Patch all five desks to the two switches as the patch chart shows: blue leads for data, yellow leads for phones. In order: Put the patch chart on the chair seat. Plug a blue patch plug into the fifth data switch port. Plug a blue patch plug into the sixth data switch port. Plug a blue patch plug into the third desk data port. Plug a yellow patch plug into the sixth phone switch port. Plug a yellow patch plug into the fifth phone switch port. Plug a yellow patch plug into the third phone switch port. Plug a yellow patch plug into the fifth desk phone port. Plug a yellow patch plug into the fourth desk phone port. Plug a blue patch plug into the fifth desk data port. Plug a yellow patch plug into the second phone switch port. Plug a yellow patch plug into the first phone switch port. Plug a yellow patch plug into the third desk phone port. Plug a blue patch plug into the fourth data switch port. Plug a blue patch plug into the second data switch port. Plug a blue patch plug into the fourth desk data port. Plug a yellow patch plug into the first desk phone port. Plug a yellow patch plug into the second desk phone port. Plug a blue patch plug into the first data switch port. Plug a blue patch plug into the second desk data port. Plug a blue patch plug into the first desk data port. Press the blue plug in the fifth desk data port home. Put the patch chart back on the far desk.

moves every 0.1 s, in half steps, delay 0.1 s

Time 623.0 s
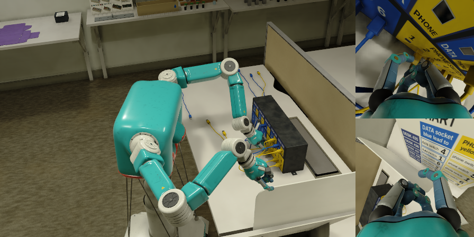C536 R567752486564577490424564511000t500518596i519500623m500484569r482500623e481732445 L591819617562578505578438508000t500482596i511500620m500516567r487500621e548727666

L510496503
L510498503
L513496504
L515496504
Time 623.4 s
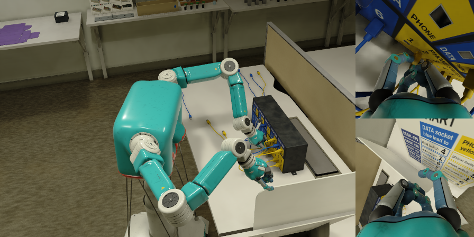C536 R567752486564577490424564511000t500517596i519500623m500484569r482500623e481732445 L593819618562578505578438508000t500482596i510500620m500516568r487500621e548727666

L517498506
L519498505
L512498502
L506498501
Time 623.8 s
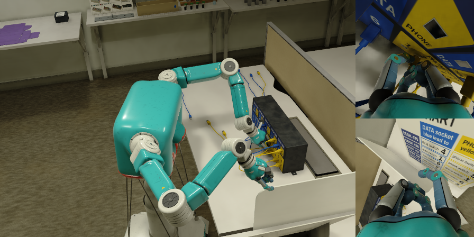C536 R567752486564577490424564511000t500518596i519500623m500484569r482500623e481732445 L595819618562578505578438508000t500482596i510500619m500516567r489500620e548727666

L498496500
L492496499
L492496499
hold
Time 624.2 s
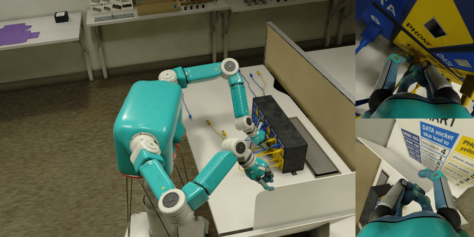C536 R567752486563577490424564511000t500517596i519500623m500484569r482500623e481732445 L595819618562578505578437508000t500482596i511500620m500516568r488500621e548727666

hold
Li502500499r498500499
Li507500499r493500499
Lr493500499
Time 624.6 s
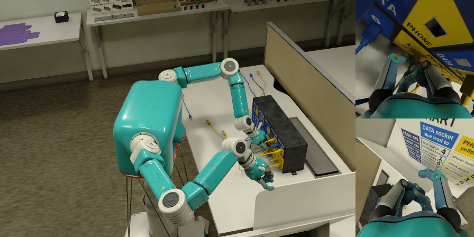C536 R567752486563577490424564511000t500518596i519500623m500484569r482500623e481732445 L595819618562578505578437508000t500482596i512500620m500516568r486500621e548727666

Li507500499r493500499
Li507500500r492500500
Li504500500m500500508r492500502
Lr492500504
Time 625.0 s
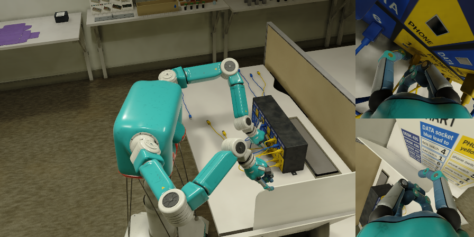C536 R567752486564577490424564511000t500518596i519500623m500484568r482500623e481732445 L594819618562578505578437508000t500482596i520500619m500516567r481500619e548727667

Lr497500503
Li499500500r501500502
Lr503500502
Lr504500501
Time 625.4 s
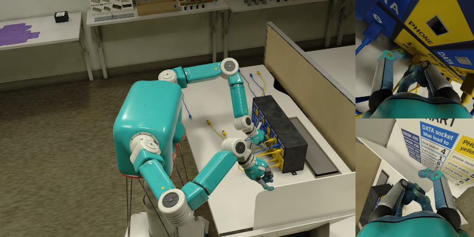C536 R567752486564577490424564511000t500517596i519500623m500484569r482500623e481732445 L594819618562578505578437508000t500482596i521500619m500516568r481500621e548727667

Lr503500501
Lr501500500
Lr499500499
L486488500r498500499
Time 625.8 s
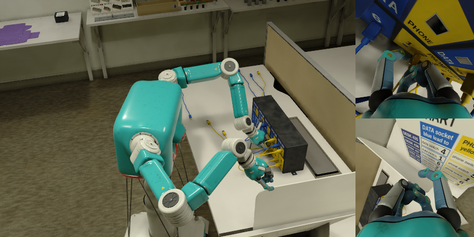C536 R567752486564577490424564511000t500518596i519500623m500484569r482500623e481732445 L594819618562578505578438508000t500482596i520500619m500516567r484500622e548727666

L463474495e498478500
L440448488i499500502r498500501e494458501
L425418484500500498500i498500502e490440499
L426398488501504496500i497500502r499500502
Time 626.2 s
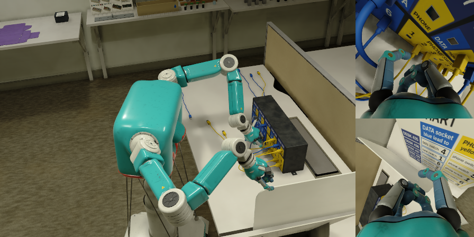C536 R567752486563577490424564511000t500517596i519500623m500484569r482500623e481731445 L585811616563578505577437508000t500482596i520500620m500516568r482500621e547722667

L443386496503512492500i499500502
L463384507503516492500
L484382514501516492500i500500501
L496392517501514494500r501500500
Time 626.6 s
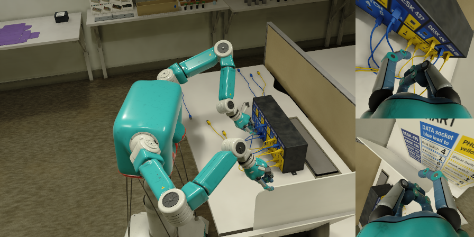C536 R567752486563577490424564511000t500518596i519500623m500484569r482500623e481731445 L574787616567574500574433500000t500482596i519500623m500516567r481500623e542706672

L500406516501514496500
L502434512500510498500
L501470506
hold
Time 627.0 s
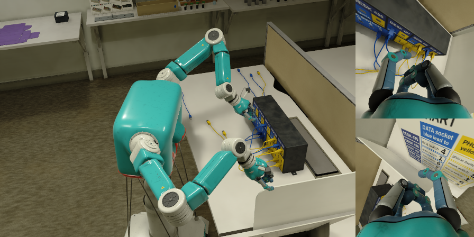C536 R567752486564577490424564511000t500518596i519500623m500484568r482500623e481731445 L575771619569572494572431494000t500482596i519500623m500516567r482500623e532694683

hold
hold
L500496500
L501494494496502499500
L504492483490504497500e496498503
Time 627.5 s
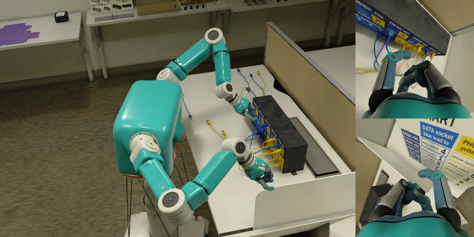C536 R567752486564577490424564511000t500517596i519500623m500484569r482500623e481731445 L575771619569572494572431494000t500482596i519500623m500516568r482500623e532694683

L506488473483506496500e498502502
L509484462477508495500e501508506
L511478452469510494500e503512510
L510474442463514495500e504516512
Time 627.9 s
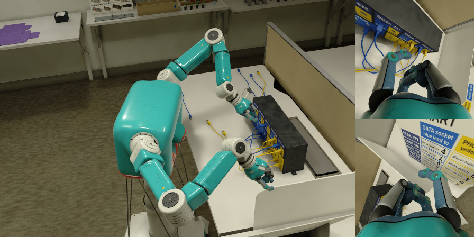C536 R567752486564577490424564511000t500518596i519500623m500484569r482500623e481732445 L577769613570569483570429500000t500482596i519500623m500516567r482500623e532694684

L507466434457518496500e504518514
L502460431455522496500e504522516
L498454432453524497500e505524518
L490450433453528499500e503526520
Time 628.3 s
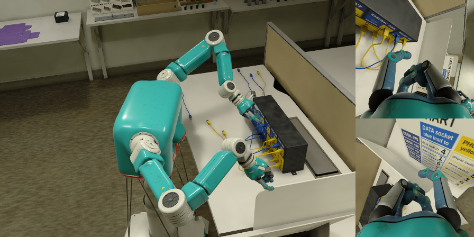C536 R567752486564577490424564511000t500517596i519500623m500484569r482500623e481732445 L578762598568558454569429513000t500482596i519500623m500516568r482500623e533698686

L481444436454534503500e501526522
L472446443458538504500e501528524
L463450455464542505500e501532524
L455458468471544506500e499534524
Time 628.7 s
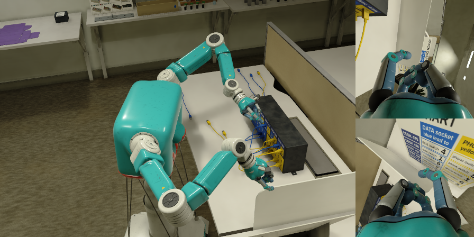C536 R567752486564577490424564511000t500518596i519500623m500484569r482500623e481732445 L574751583552538423574435519000t500482596i519500623m500516567r482500623e534703690

L451466481481544507500e496532529
L449480495491544505500e496534527
L451492509501542504500e494532527
L457506524510536503500e490530530
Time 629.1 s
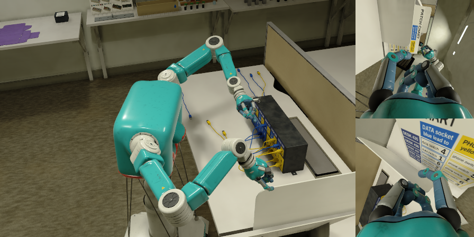C536 R567752486564577490424564511000t500518596i519500623m500484568r482500623e481732445 L564744578522527406581441502000t500482596i519500623m500516567r482500623e533710696

L467514537520530499500e488530530
L481522547528524496500e488530528
L496532555533514493500e486526528
L511534565537504491500e484522527
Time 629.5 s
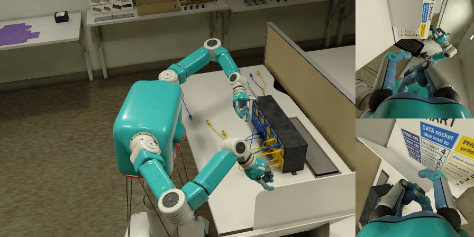C536 R567752486564577490424564511000t500517596i519500623m500484569r482500623e481732445 L556748586501540408578443476000t500482596i519500623m500516567r482500623e530716702

L525532573541496488500e482520527
L538530579542486486500e481516525
L548524584542478484500e481512523
L555514589540472482500e481514523
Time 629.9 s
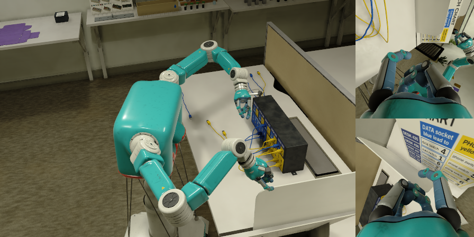C536 R567752486563577490424564511000t500518596i519500623m500484568r482500623e481732445 L562757602508565424575446462000t500482596i519500623m500516567r482500623e526721708

L560508594536466483500e481512521
L560500596534462481500e480506519
L556490593530460482500e482506517
L551482590526460482500e484510516
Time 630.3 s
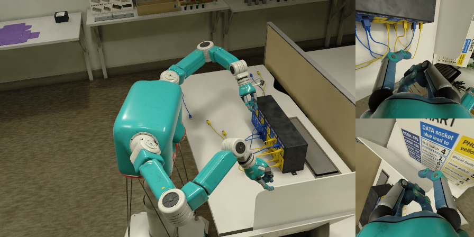C536 R567752486564577490424564511000t500517596i519500623m500484569r482500623e481732445 L576760623533580449577446466000t500482596i519500623m500516568r482500623e522723713

L544480585522460483500e486506514
L535478578516464484500e487504510
L528476567514468486500e491504507
L522478555510474488500e491502507
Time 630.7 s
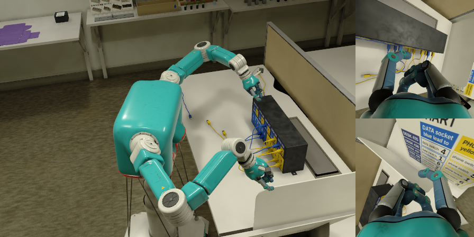C536 R567752486564577490424564511000t500518596i519500623m500484569r482500623e481732445 L586756642554580475578441480000t500482596i519500623m500516567r482500623e519724716

L516480544509480491500e493498505
L509484531505486493500e495504505
L504490516503492495500e500502500
L501496506502496498500
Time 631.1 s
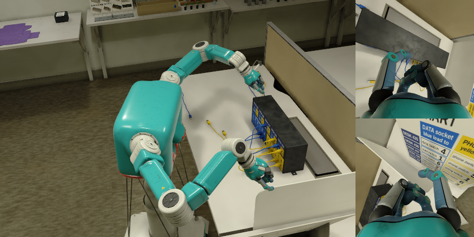C536 R567752486564577490424564511000t500518596i519500623m500484568r482500623e481732445 L590753653563577489576437488000t500482596i519500623m500516567r482500623e517725717

L498496500
hold
hold
hold
B500500496
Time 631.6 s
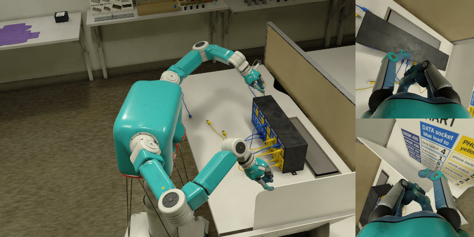C536 R567752486564577490424564511000t500518596i519500623m500484569r482500623e481732445 L591752653563577491576436489000t500482596i519500623m500516567r482500623e517725717

B500500490
B500500480
B500499472
R496496499 L498496498 B500499465
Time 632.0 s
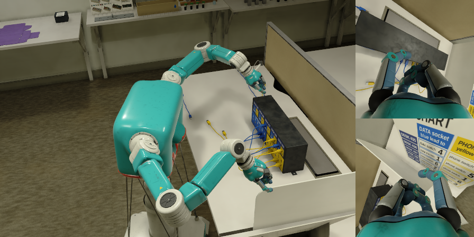C536 R565752483563577489424564513000t500518596i519500623m500484568r482500623e478732445 L593752650563577489576436487000t500482596i519500623m500516567r482500623e520725716

B500497459
R500498498 L502498498 B500496452
B500495447
B500493441
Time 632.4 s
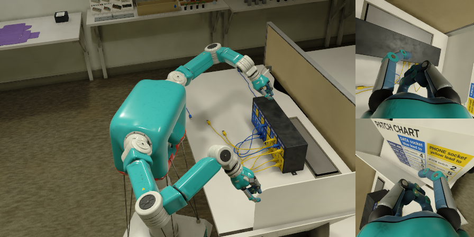C536 R551752471561577481427564522000t500517596i519500623m500484569r482500623e460732443 L599752633561577482574436478000t500482596i519500623m500516568r482500623e536725707

B500492436
R497498499 L499498498 B500490432
B501487427
B502485423
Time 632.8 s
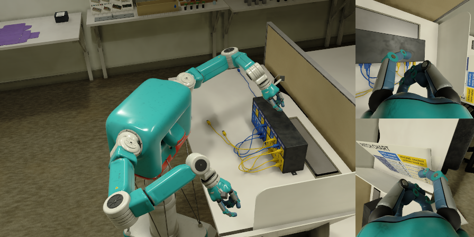C536 R528752456557577470432564535000t500518596i519500623m500484568r482500623e433732446 L605752606557577471568436465000t500482596i519500623m500516567r482500623e557725690

R501498497 B502483423
L500496500 B502480424
B502477425
B502475427
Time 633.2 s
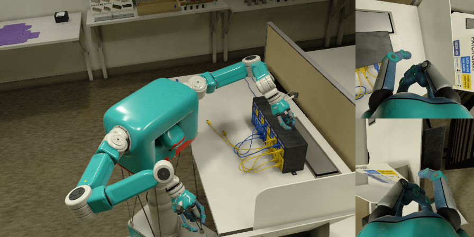C536 R494752442548577457443564551000t500518596i519500623m500484568r482500623e400732456 L607752568548577457557436449000t500482596i519500623m500516568r482500623e581725662

B501472429
B501469429
B501466432
L498498499 B501463438
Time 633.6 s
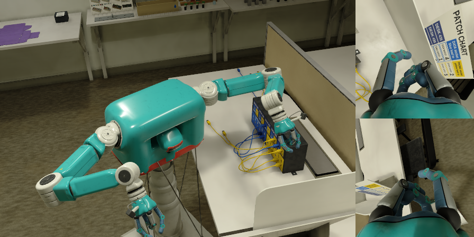C536 R458752436535577446457564564000t500518596i519500623m500484569r482500623e371732473 L599752530536577447543436436000t500482596i519500623m500516567r482500623e598725627

B500461444
B499458451
B499455455
B498453457
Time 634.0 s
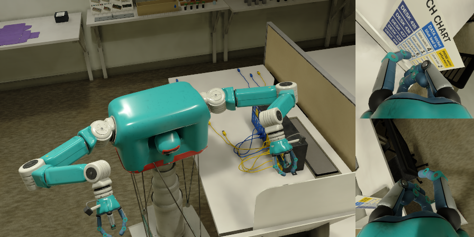C536 R427752438522577440473564572000t500518596i519500623m500484568r482500623e349732494 L585752498523577440527436428000t500482596i519500623m500516567r482500623e605725593

R499498497m500500507 B498451464
B498449467
L500496502 B497447475
B497445485
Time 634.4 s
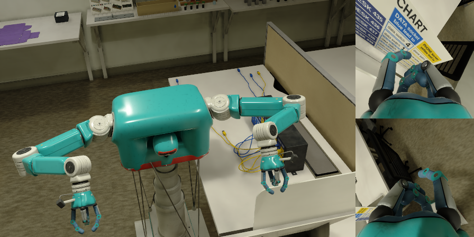C536 R403752444512577437485564575000t500517596i519500623m500484568r482500623e337732512 L569752476512577437515436425000t500482596i519500623m500516567r482500623e606725566

R505494505 B496445482
B496444482
B497444482
B497444480
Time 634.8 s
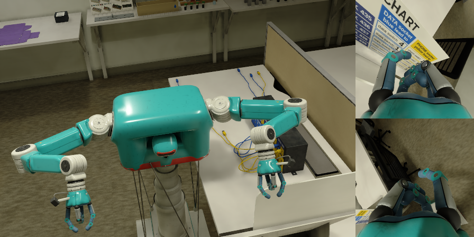C536 R400752445510577437487564576000t500518596i519500623m500484568r482500623e335732515 L567752473511577437513436424000t500482596i519500623m500516567r482500623e605725562

L498498502 B492443490
B481444492
B469446481
B459447477
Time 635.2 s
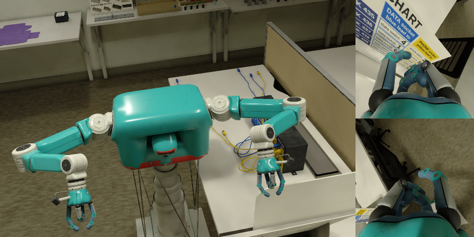C536 R401752448511577437487564576000t500518596i519500623m500484568r482500623e335732518 L567753478511577437513436424000t500482596i519500623m500516567r482500623e605725568

B450448477
B444449477
B439450477
B437452477
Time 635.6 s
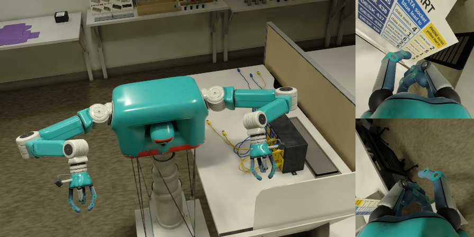C536 R397752470511577437487564576000t500518596i519500623m500484568r482500623e331732539 L563753499511577437513436424000t500482596i519500623m500516567r482500623e601725589

B438453477
B441454477
B448454478
B456455478
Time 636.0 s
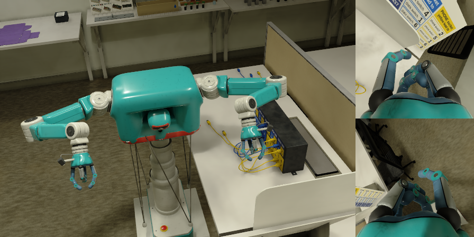C536 R392752496511577437487564575000t500518596i519500623m500484568r482500623e327732565 L558752526511577437513436424000t500482596i519500623m500516567r482500623e596725616

B466456478
B478456478
B490456478
B498456483
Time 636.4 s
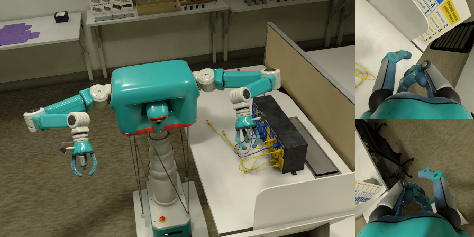C536 R390752511511576436487565575000t500518596i519500623m500484568r482500623e324732580 L556752541511577437513436425000t500482596i519500623m500516567r482500623e594725630

B501456496
B502455521
R505494505 L505494507 B501455539
B500456545
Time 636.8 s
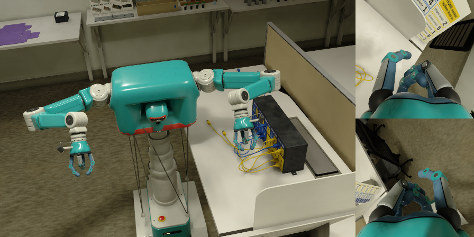C536 R389752511511577437487564576000t500518596i519500623m500484568r482500623e324732581 L555753541511577437513436424000t500482596i519500623m500516567r482500623e593725630

L502498502 B500459543
R499498498 B500460549
R501498498 B500461566
L505496504 B499463572
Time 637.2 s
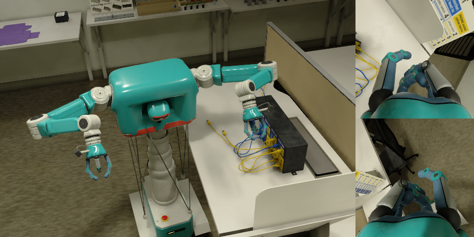C536 R410752505520577439476564573000t500518596i519500623m500484568r482500623e335732563 L569752559520577439524436427000t500482595i519500623m500516567r482500623e594725653

B498466575
R500498500 L499496502 B497468579
B496471582
B495474578
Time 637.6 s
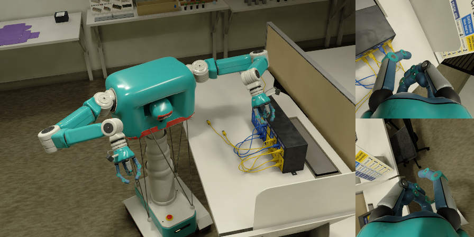C536 R442752500533577445460564565000t500518596i519500623m500484568r482500623e356732540 L586752589533577445540436434000t500482596i519500623m500516567r482500623e588725686

B495478570
R497498500 B495481568
B496483568
B497486564
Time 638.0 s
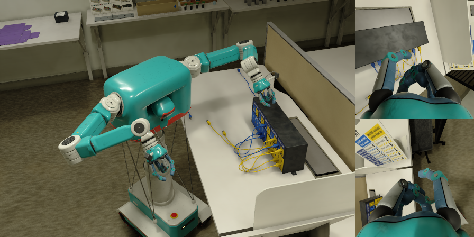C536 R476752503545577454446564554000t500518596i519500623m500484568r482500623e383732523 L595752623545577454554436445000t500482596i519500623m500516567r482500623e575725718

B498488559
B498490554
B498492545
B499493534
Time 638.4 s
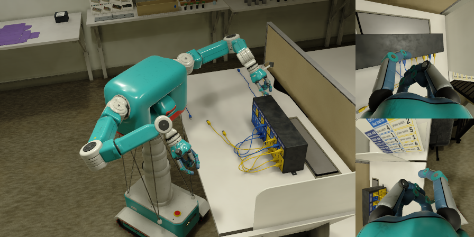C536 R500752511552577463437564544000t500518596i519500623m500484568r482500623e405732514 L597752649552577463563436456000t500482596i519500623m500516567r482500623e560725740

R497498499 L499496498 B499495524
L499496498 B500496515
R494496501 L499496498
L499496498
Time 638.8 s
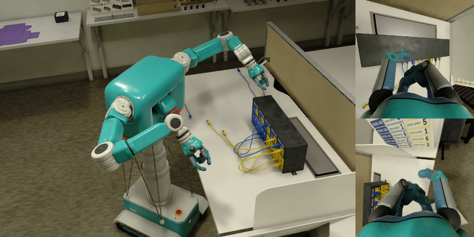C536 R509752515555577466434564540000t500518596i519500623m500484568r482500623e414732511 L596752660555577467566436460000t500482596i519500623m500516567r482500623e553725748

hold
hold
R500496500
hold
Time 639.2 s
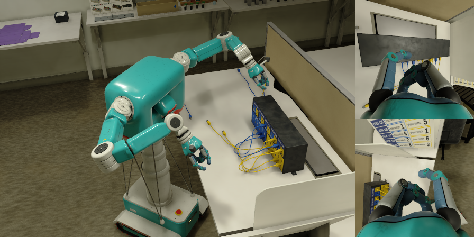C536 R509752515555577467434564539000t500518596i519500623m500484568r482500623e414732511 L596752660555577467566436461000t500482595i519500623m500516567r482500623e553725748

hold
hold
L505498527500510500500 B500500500
R498498501 L516500558500520500500
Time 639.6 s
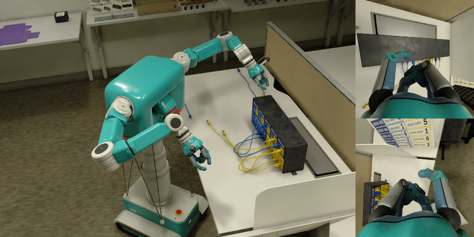C536 R510752515555577467434564539000t500518596i519500623m500484568r482500623e415732511 L596752660555577467566436461000t500482596i519500623m500516567r482500623e553725748

L525514592500532500500
L532532612500542500500
L533554606500544500500
R497496499 L530570594499542498500
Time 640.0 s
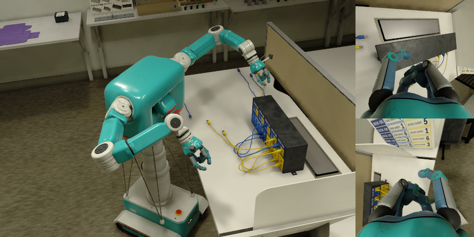C536 R510752515555577467434564539000t500518596i519500623m500484568r482500623e415732511 L601757678546577456556436447000t500482596i519500623m500516567r482500623e539720763

L528584586499540498500
L526590582499540498500
L521594583500542500500
L519596582500542500500
